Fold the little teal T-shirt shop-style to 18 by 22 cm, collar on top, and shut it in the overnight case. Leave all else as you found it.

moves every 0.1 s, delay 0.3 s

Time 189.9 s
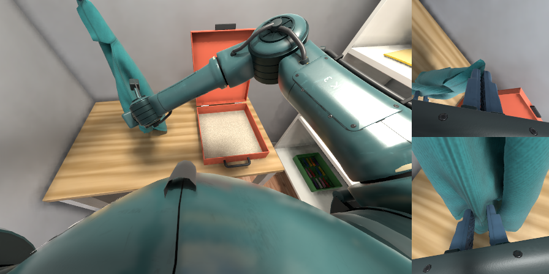C554 R435594346451564559577500564019e529526316 L428513357490565575567449553003e384497263

hold
hold
hold
hold
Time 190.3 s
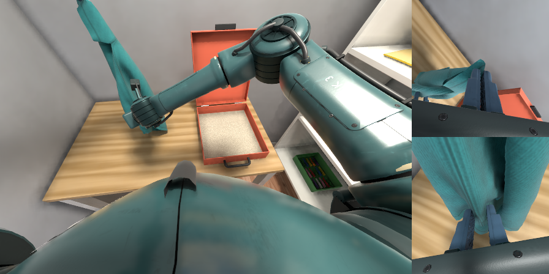C554 R435594346451564559577500564019e529526316 L428513357490565575567449553003e384497263

hold
hold
hold
hold
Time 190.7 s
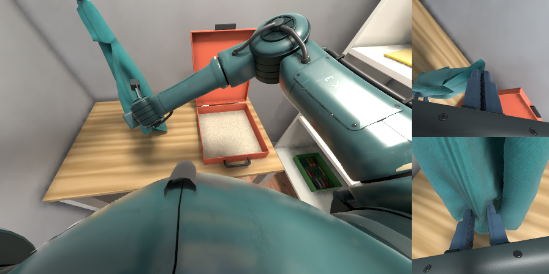C554 R435594346451564559577500564019e529526316 L428513357490565575567449553003e384497263

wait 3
R500500500500500500490
R500500500500500500490
R500500500500500500492
hold
hold
